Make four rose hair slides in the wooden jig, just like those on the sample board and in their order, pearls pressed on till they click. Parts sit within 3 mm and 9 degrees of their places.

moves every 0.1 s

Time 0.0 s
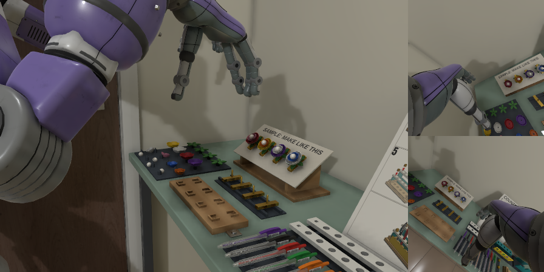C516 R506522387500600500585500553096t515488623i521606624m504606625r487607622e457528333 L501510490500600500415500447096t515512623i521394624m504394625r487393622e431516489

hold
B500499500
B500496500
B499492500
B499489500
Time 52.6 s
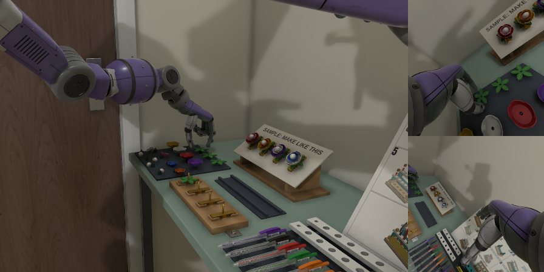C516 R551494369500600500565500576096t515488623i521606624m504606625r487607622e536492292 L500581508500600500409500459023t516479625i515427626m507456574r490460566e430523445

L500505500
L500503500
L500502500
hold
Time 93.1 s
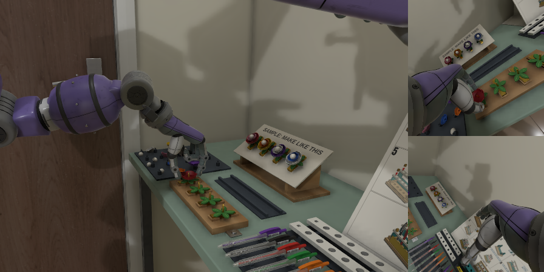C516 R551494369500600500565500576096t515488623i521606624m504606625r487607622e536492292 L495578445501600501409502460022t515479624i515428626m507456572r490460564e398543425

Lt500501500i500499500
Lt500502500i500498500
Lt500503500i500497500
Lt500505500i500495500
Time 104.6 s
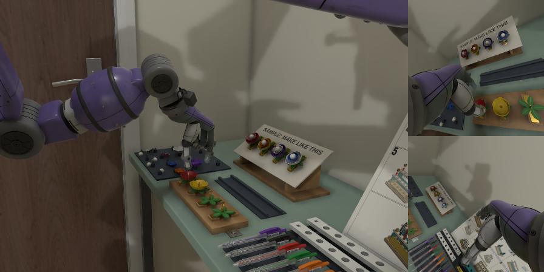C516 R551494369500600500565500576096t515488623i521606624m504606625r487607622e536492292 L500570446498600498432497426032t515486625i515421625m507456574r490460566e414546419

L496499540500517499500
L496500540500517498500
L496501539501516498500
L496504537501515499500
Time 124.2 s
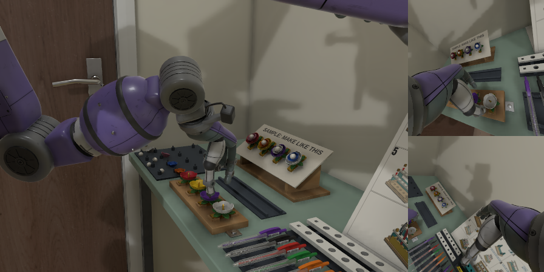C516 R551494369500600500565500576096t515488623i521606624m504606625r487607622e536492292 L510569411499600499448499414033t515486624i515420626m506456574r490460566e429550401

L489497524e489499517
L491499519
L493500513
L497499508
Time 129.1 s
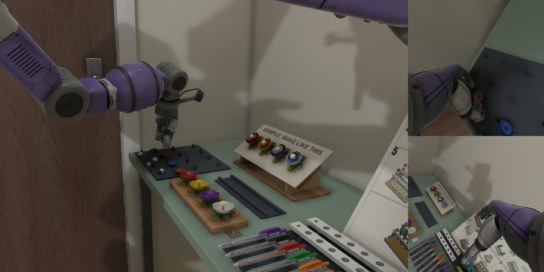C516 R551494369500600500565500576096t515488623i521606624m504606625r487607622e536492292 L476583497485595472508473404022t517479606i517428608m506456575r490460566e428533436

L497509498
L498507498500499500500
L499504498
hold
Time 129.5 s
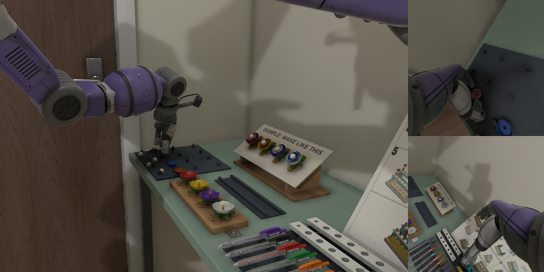C516 R551494369500600500565500576096t515488623i521606624m504606625r487607622e536492292 L475586496486595472508473404022t517479606i517428608m506456575r490460566e428534435

hold
hold
Lt500495500i500505500
hold
Li501505500
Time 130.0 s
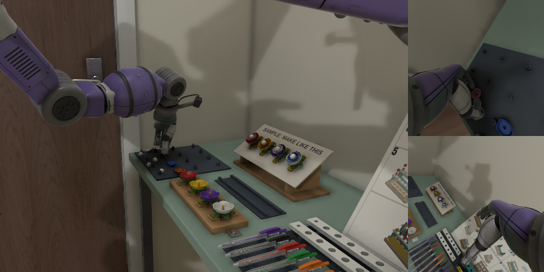C516 R551494369500600500565500576096t515488623i521606624m504606625r487607622e536492292 L475586496486595472508473404016t517475606i517432608m506456575r490460566e427534435

Li501505500
Lt501499500i501505500
Lt500498500i500505500
Lt500497500i500505500
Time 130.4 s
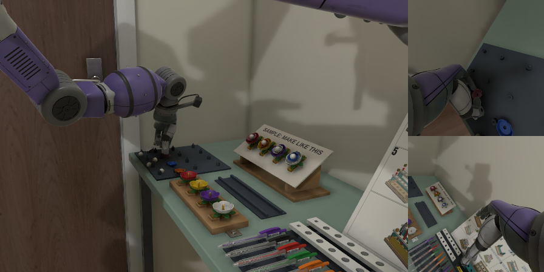C516 R551494369500600500565500576096t515488623i521606624m504606625r487607622e536492292 L475586496486595472508473404012t517473606i518437608m506456575r490460566e427534435

Lt500501500i500501500
Lt500500499i500501499m500500498r500500498
Lm500500497r500500497
Lt500498500i500502499m500500497
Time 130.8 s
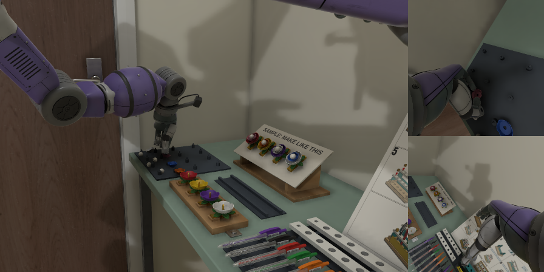C516 R551494369500600500565500576096t515488623i521606624m504606625r487607622e536492292 L475586496486595472508473404011t517473606i518437608m506456572r490460564e427534435

Lr500500498
Lm500500499
Lm500500499
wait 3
L500499500
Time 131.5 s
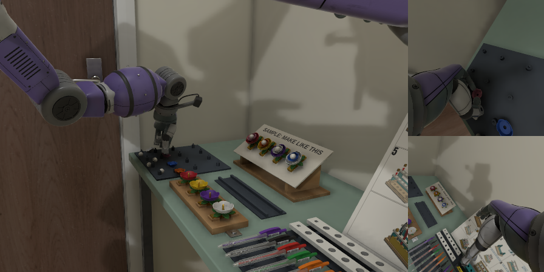C516 R551494369500600500565500576096t515488623i521606624m504606625r487607622e536492292 L475586496486595472508473404010t517472607i518437608m506456570r490460563e427534435

L500495500
L499491500
L499490500
L500492500
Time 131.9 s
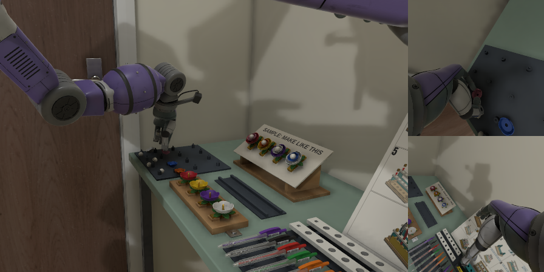C516 R551494369500600500565500576096t515488623i521606624m504606625r487607622e536492292 L475583496486595472508473404010t517472607i518437608m506456570r490460563e427534436

L501495501
hold
L500500500
hold
hold
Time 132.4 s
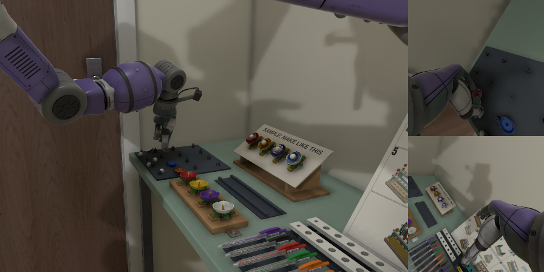C516 R551494369500600500565500576096t515488623i521606624m504606625r487607622e536492292 L475581496486595472508473404010t517472607i518437608m506456570r490460563e427533436

L501495498500500499500e496499502
L502490494501500499500
L504487487503500498500
L507488477504500496500
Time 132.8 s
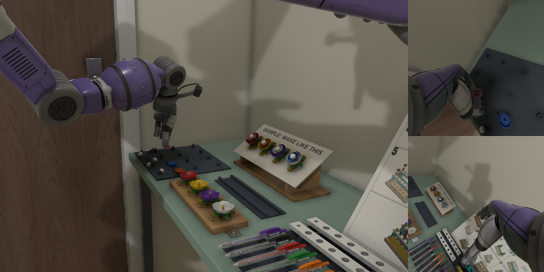C516 R551494370500600500565500576096t515488623i521606624m504606625r487607622e536492292 L476578493487596474508475404010t517472607i518437608m506456570r490460563e425535435

L512490467505499494500
L515493458506499493500
L516496453507499493500
L517499450508499492500
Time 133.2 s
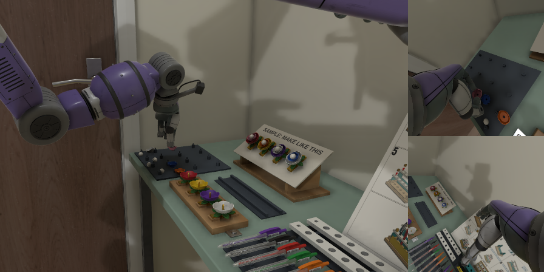C516 R551494369500600500565500576096t515488623i521606624m504606625r487607622e536492292 L482575477497599483507483402010t517472607i518437608m506456570r490460563e421543425

L517500450508498492500
L517500451508498492500
L517501453507499493500e495512473
L515501459507499494500
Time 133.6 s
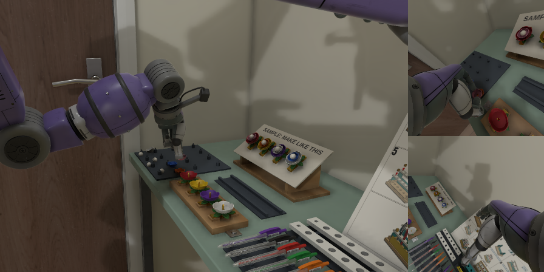C516 R551494369500600500565500576096t515488623i521606624m504606625r487607622e536492292 L489574456510599495508495400010t517472607i518437608m506456570r490460563e418549412

L512501466505499495500
L509501474504500496500
L505503485502500497500
L502505494501500499500
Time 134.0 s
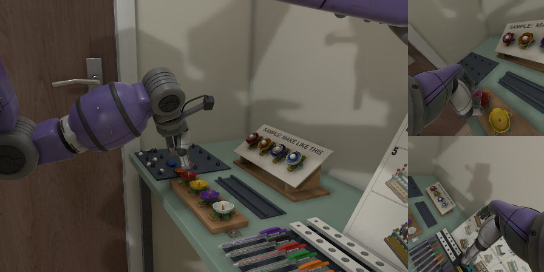C516 R551494369500600500565500576096t515488623i521606624m504606625r487607622e536492292 L493575445516599502508501400010t517472607i518437608m506456570r490460563e417552405

L501504499
hold
L500500500
hold
hold
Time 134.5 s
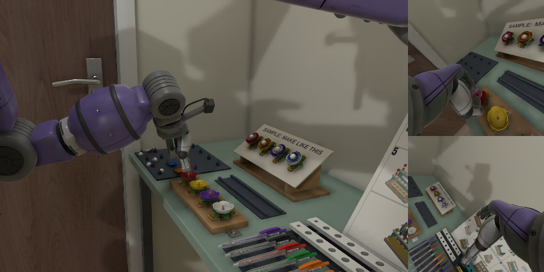C516 R551494369500600500565500576096t515488623i521606624m504606625r487607622e536492292 L494576445516599502508501400010t517472607i518437608m506456570r490460563e417552404

L500501500499501500500e498499505
L500502500e496498509
L500503500498501500500
L500504500498501500500
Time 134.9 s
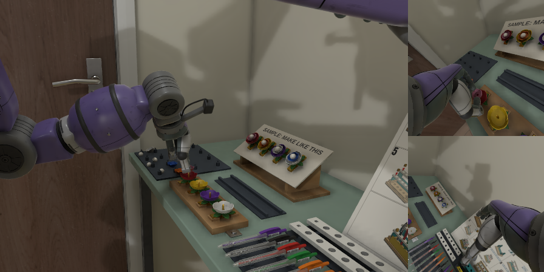C516 R551494369500600500565500576096t515488623i521606624m504606625r487607622e536492292 L494577445516599501507500400010t517472607i518437608m506456570r490460563e416551406

L500505500
L500505500
L500505500
L500504500
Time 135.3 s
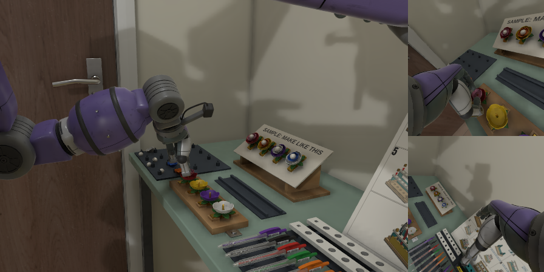C516 R551494369500600500565500576096t515488623i521606624m504606625r487607622e536492292 L494579445516599500507499400010t517472607i518437608m506456570r490460563e416551406

L500503500
L500502500
hold
hold
Li500502500
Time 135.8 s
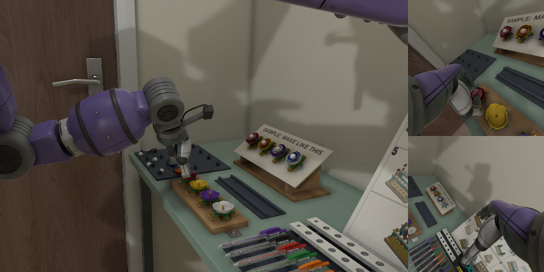C516 R551494369500600500565500576096t515488623i521606624m504606625r487607622e536492292 L494580445516599500507499400010t517472607i518437608m506456570r490460563e415551406

Li500501500
Lt500501500i500499500
Lt500502500
Lt500503500i500498499
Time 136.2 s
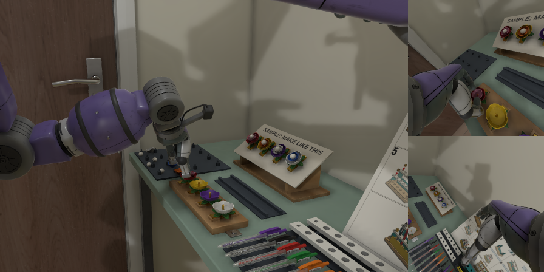C516 R551494369500600500565500576096t515488623i521606624m504606625r487607622e536492292 L494580445516599500507499400011t517473607i518436608m506456570r490460563e415551406

Lt499506500i499492500m500500502r500500501
Li499492500m500500503r500500502
Lr500500503
Lm500500502
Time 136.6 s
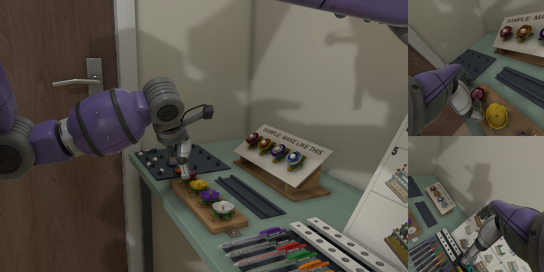C516 R551494369500600500565500576096t515488623i521606624m504606625r487607622e536492292 L494580445516599500507499400021t516479607i517428608m506457573r490460565e415551406

hold
hold
L500495501500501500500
L499490502500502500500
L498489506501504500500
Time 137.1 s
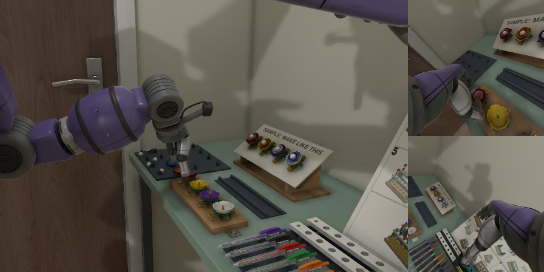C516 R551494369500600500565500576096t515488623i521606624m504606625r487607622e536492292 L494578445516599499505499400022t516479607i517428608m506457574r490460566e415551407

L496491511501508500500
L495494517500512500500
L494497521500514500500
L493499523500515500500
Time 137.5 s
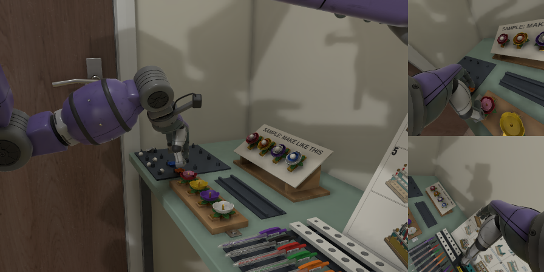C516 R551494369500600500565500576096t515488623i521606624m504606625r487607622e536492292 L492575452516599498489500401022t516479607i517428608m506457574r490460566e410549413

L492500523500515500500
L492502522500515500500e478489522
L494505521500514499500
L495508518500512499500
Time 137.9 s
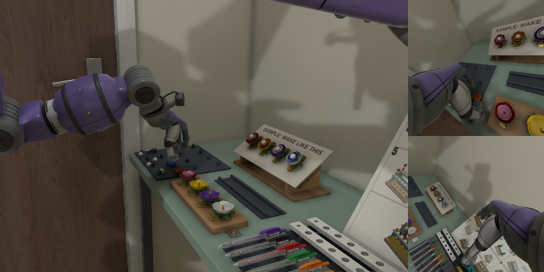C516 R551494369500600500565500576096t515488623i521606624m504606625r487607622e536492292 L489576461515599495468500405022t516479607i517428608m506457574r490460566e402545422

L496511513500509500500
L497511507501505500500
L499510502
L500506500500501499500
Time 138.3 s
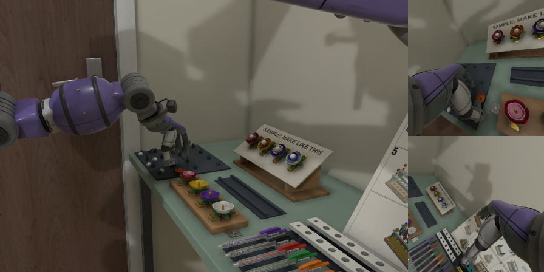C516 R551494369500600500565500576096t515488623i521606624m504606625r487607622e536492292 L488580465514599494459500409022t516479607i517428608m506457574r490460566e398544424

hold
L500500500500500500500
L500500500
L500501500
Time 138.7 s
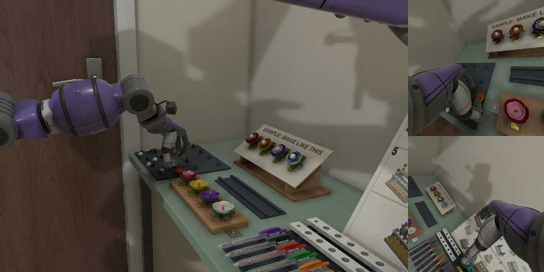C516 R551494369500600500565500576096t515488623i521606624m504606625r487607622e536492292 L488581465515599494459500409022t516479607i517428608m506457574r490460566e398544424

L500503500
L500506500
L500508500
L501509500
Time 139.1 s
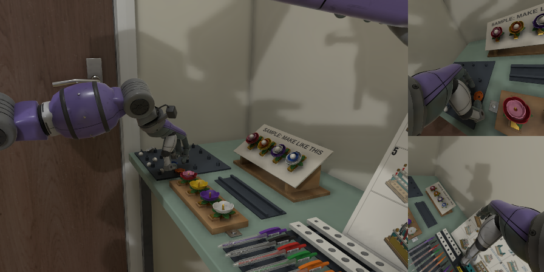C516 R551494369500600500565500576096t515488623i521606624m504606625r487607622e536492292 L488584465515599493459500409022t516479607i517428608m506457574r490460566e398544423

L500509500
L500507500
L500505500
L500503500
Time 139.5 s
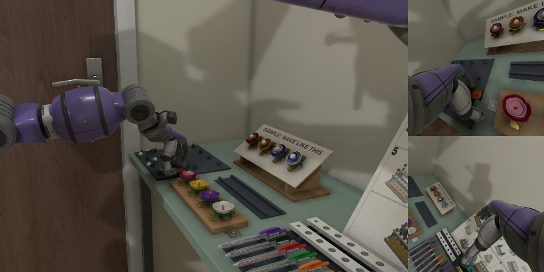C516 R551494369500600500565500576096t515488623i521606624m504606625r487607622e536492292 L488586465515599494459500409022t516479607i517428608m506457574r490460566e398544422

hold
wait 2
Lt501495500i501505500
hold
Li501505500
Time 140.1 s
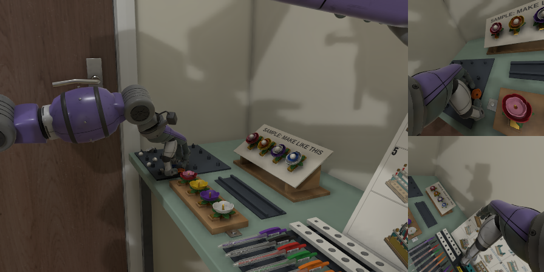C516 R551494369500600500565500576096t515488623i521606624m504606625r487607622e536492292 L488586465515599494459500409016t517475607i517432608m506457574r490460566e398545422

Lt500498500i500505500
Li500505500
Lt500498500i500505500
Lt501497500i501505500
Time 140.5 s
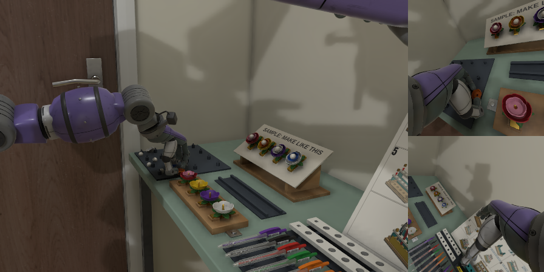C516 R551494369500600500565500576096t515488623i521606624m504606625r487607622e536492292 L488586465515599494459500409011t517473607i518437608m506457574r490460566e398545422

Lt500499499i500502499
Lt500500499m500500498r500500498
hold
Li500501499m500500497r500500498
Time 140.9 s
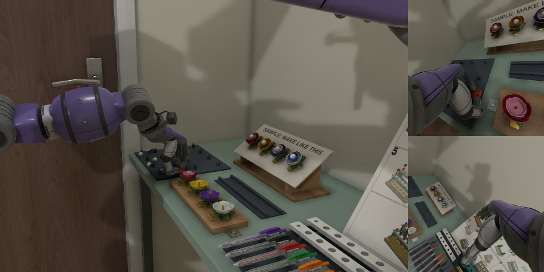C516 R551494369500600500565500576096t515488623i521606624m504606625r487607622e536492292 L488586465515599494459500409011t517473606i518438608m506457572r490460564e398544422

hold
hold
hold
L500499500
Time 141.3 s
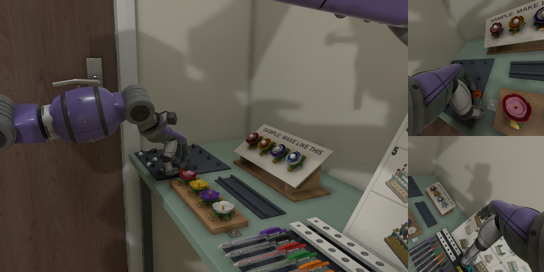C516 R551494369500600500565500576096t515488623i521606624m504606625r487607622e536492292 L488586465515599494459500409011t517473606i518438607m506457571r490460563e398545422

L500495500
L501488498
L502481496
L505479488500501500500
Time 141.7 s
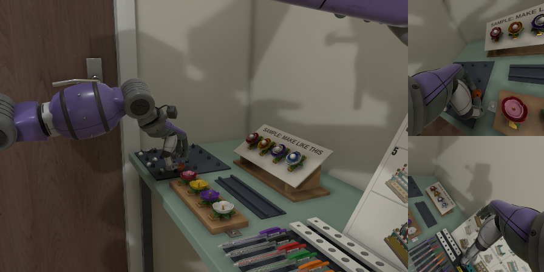C516 R551494369500600500565500576096t515488623i521606624m504606625r487607622e536492292 L488582464515599494459500409011t517473606i518438607m506457571r490460563e399544423

L509479477500502500500
L514484466500503500500
L518490457500504501500e513506490
L518496456500504501500e514507488
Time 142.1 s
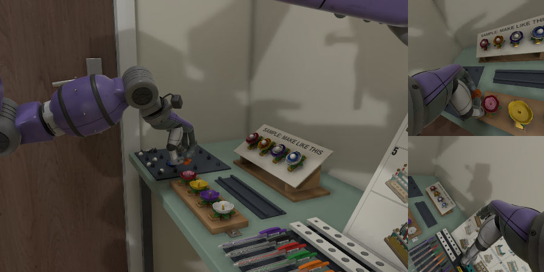C516 R551494369500600500565500576096t515488623i521606624m504606625r487607622e536492292 L493575450514599493455500411011t517473606i518438607m506457571r490460563e403546420

L516499459500503500500e513508485
L514501465499503500500
L511501473
L508502480500502500500
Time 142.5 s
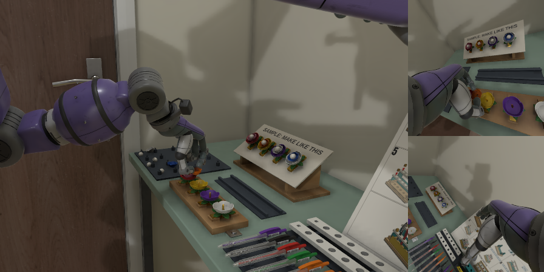C516 R551494369500600500565500576096t515488623i521606624m504606625r487607622e536492292 L499575435513599492452500412011t517473606i518438607m506457571r490460563e408549414

L504504490
L501504496
L500502499
hold
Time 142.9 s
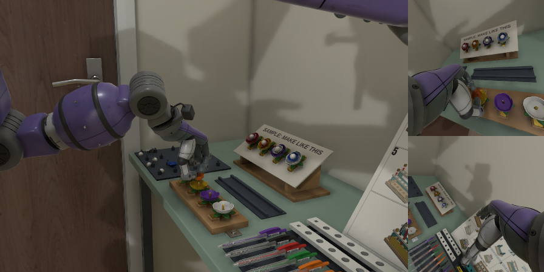C516 R551494369500600500565500576096t515488623i521606624m504606625r487607622e536492292 L500576432514599493451500413011t517473606i518438607m506457571r490460563e408550412

hold
L501501501500501501500
L501502501500502502500
L501503501501503502500
L500504501
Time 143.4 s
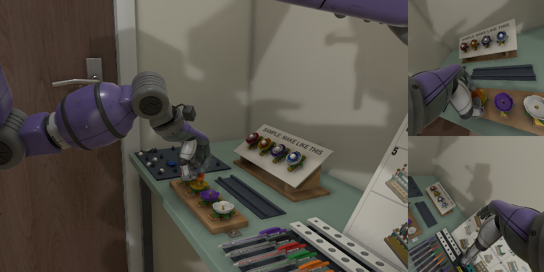C516 R551494369500600500565500576096t515488623i521606624m504606625r487607622e536492292 L501577432511599493448500414011t517473606i518438607m506457571r490460563e409549413

L500505501
L500505500
L500505500
L500504500t499498500i500501500r500500499
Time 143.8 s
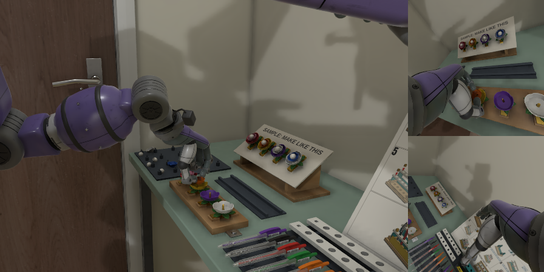C516 R551494369500600500565500576096t515488623i521606624m504606625r487607622e536492292 L501579433511599493448500415011t517473606i518438607m506457571r490460563e408549413

L500503500
hold
L500501500
hold
hold
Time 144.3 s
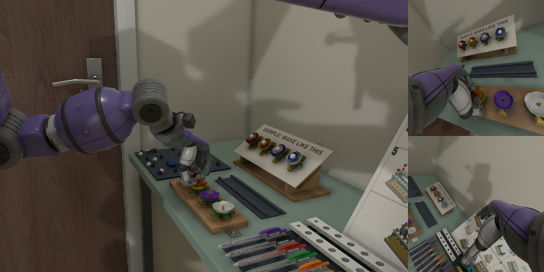C516 R551494369500600500565500576096t515488623i521606624m504606625r487607622e536492292 L500580433511599493448500415010t517472607i518437608m506457571r490460562e408550412

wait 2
Lt500501500i500501500
Li500499500
Lt500502500i500498500
Lt499503500i499494500m500500501r500500501
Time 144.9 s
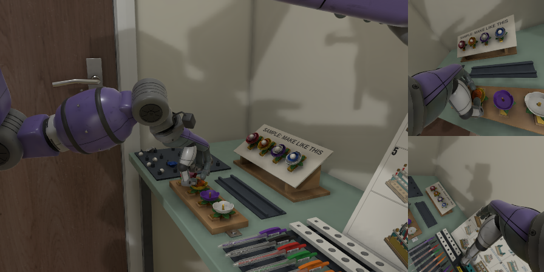C516 R551494369500600500565500576096t515488623i521606624m504606625r487607622e536492292 L500580433511599493448500415013t517474607i518436608m506457571r490460562e408550412

Lt500507501i499491500m500500502r500500502
Lt500505500m500500503r500500503
Lt500502499i500496499
hold
Lm500500501
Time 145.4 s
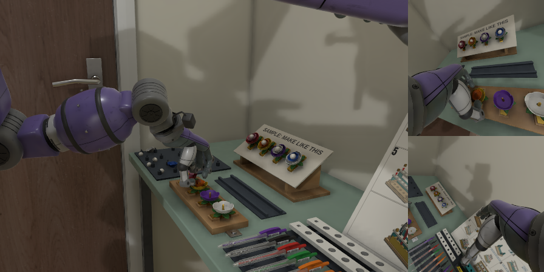C516 R551494369500600500565500576096t515488623i521606624m504606625r487607622e536492292 L501580433511599493448500415022t517479606i517427607m506457574r490460565e408550412

L500497500
L499492501
L496489507500498499500
L490490516499496498500
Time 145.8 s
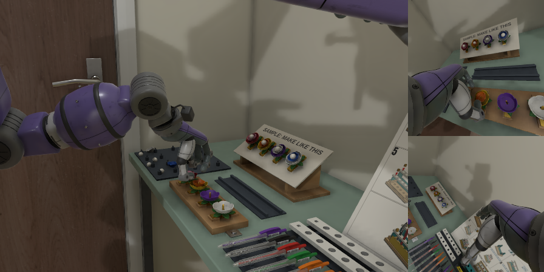C516 R551494369500600500565500576096t515488623i521606624m504606625r487607622e536492292 L499576435512599493450500414022t516479606i517427607m506457574r490460565e408549413

L485493525499493496500
L480496533499491494500e478495509
L476498539498490493500
L475499542498489493500
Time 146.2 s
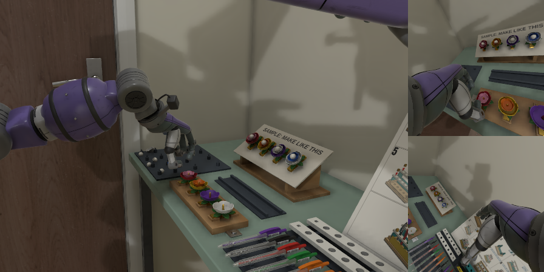C516 R551494369500600500565500576096t515488623i521606624m504606625r487607622e536492292 L491575450522597493462502408022t516479606i517427607m506457574r490460565e400547417

L474500544498488493500
L475501542499488493500
L474500543499488492500
L474501543498488492500e483493504
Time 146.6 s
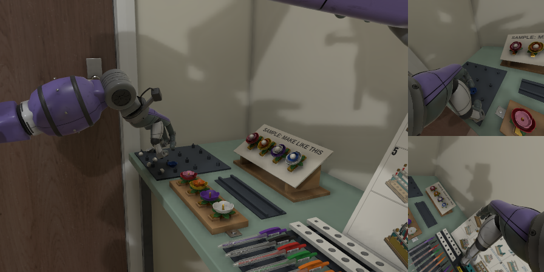C516 R551494369500600500565500576096t515488623i521606624m504606625r487607622e536492292 L481575468534594495479502402022t516479606i517427607m506457574r490460565e391545418

L475501542498488492500e486493505
L475500542499488493500
L474501542499488493500
L475501543498488493500
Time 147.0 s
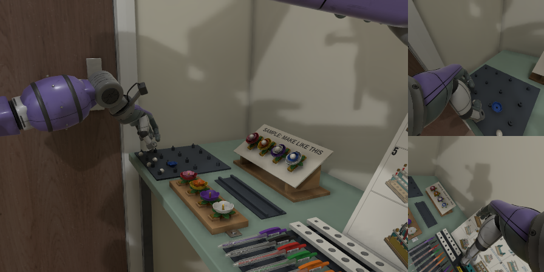C516 R551494369500600500565500576096t515488623i521606624m504606625r487607622e536492292 L470575487545589499496501400022t516479606i517427607m506457574r490460565e386542420

L476501540498489493500
L477502539499489493500
L480504533500490494500
L484505527500492495500
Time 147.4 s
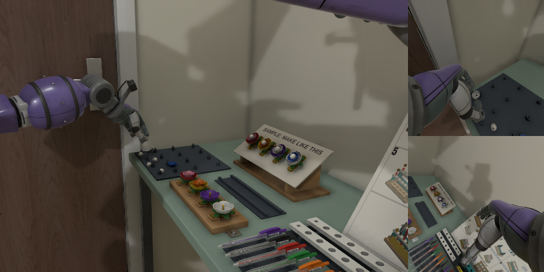C516 R551494369500600500565500576096t515488623i521606624m504606625r487607622e536492292 L462576503553585504511498401022t516479606i517427607m506457574r490460565e386541422

L489507518500495497500
L495508509500497499500
L497507504
hold
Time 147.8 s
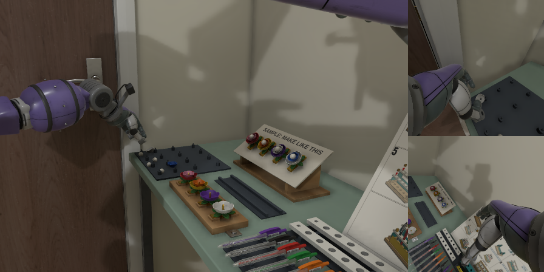C516 R551494369500600500565500576096t515488623i521606624m504606625r487607622e536492292 L460578506554584507515498401020t516479606i518430607m506457574r490460565e387542422

Li499498500
Li498497500
hold
L499504502i498496501
L501508502i498495501
